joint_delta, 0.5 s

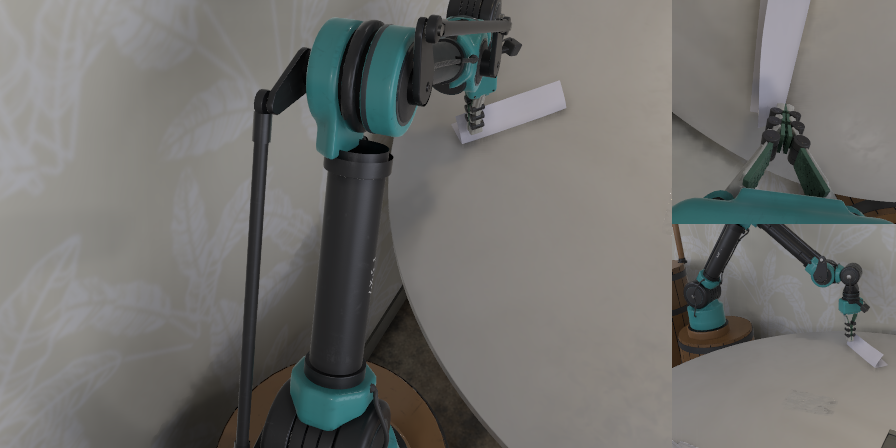R joints -11 38 130 0 90 51, 874 88 785, 0 0 -100, -65 -76 0, 0. Camera 45 -322 1810, 41 41 -81, 53 -83 -16

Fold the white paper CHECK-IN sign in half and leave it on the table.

R500528533500500500501
